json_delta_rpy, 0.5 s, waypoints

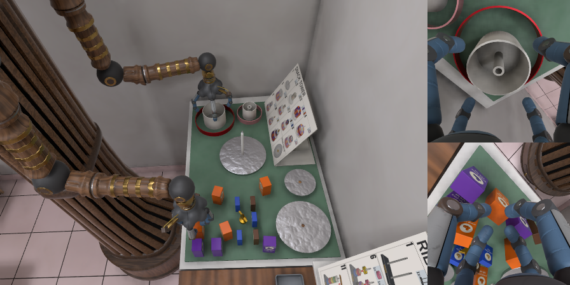R 427 -276 129, 0 0 -100, -1 100 0, 38, tips 0 -31 178, 27 0 177, 0 28 177, -28 0 177. L 493 349 123, 0 0 -100, 13 -99 0, 145, tips 0 83 179, 82 0 179, 0 -82 179, -82 0 179. Base. Camera 602 -698 1195, -8 60 -79, 100 0 -9

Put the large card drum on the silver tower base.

{"right": {"position": {"x": 0.0, "y": 0.0, "z": 0.1}, "grip": 0.23, "thumb": {"thumb_x": 0.0, "thumb_y": -2.0, "thumb_z": 0.8}, "index": {"index_x": 4.3, "index_y": 0.1, "index_z": 1.5}, "middle": {"middle_x": 0.0, "middle_y": 4.2, "middle_z": 1.5}, "ring": {"ring_x": -4.3, "ring_y": 0.1, "ring_z": 1.5}}, "left": {"position": {"x": -0.2, "y": -0.4, "z": -30.7}, "rotation": {"roll": -0.4, "pitch": -0.2, "yaw": 0.0}, "thumb": {"thumb_x": 0.0, "thumb_y": 0.1, "thumb_z": -0.1}, "index": {"index_x": 0.4, "index_y": 0.0, "index_z": 0.0}, "middle": {"middle_x": 0.0, "middle_y": -0.4, "middle_z": 0.0}, "ring": {"ring_x": -0.4, "ring_y": 0.0, "ring_z": 0.0}}, "base": {"forward": 0.1, "left": 0.1, "turn_left": 0.0}}
